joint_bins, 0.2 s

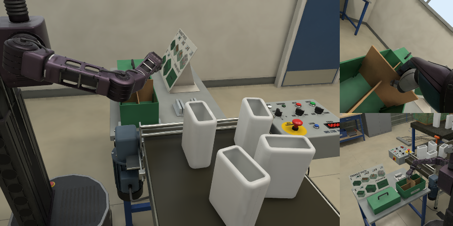R joints 71 16 -79 78 106 -59 -51, 475 106 66, -5 15 -99, -20 97 16, 0, tips 13 34 103, 18 45 106, 4 43 105, -11 39 101, -23 41 91. Torso joints 665. Base. Camera 325 -1007 621, 22 81 -54, 97 -24 3

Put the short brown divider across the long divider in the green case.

119 126 127 120 125 131 118 0 128 128 128 128 128 128 128 128 128 128 128 128 128 128 128 128 128 128 128
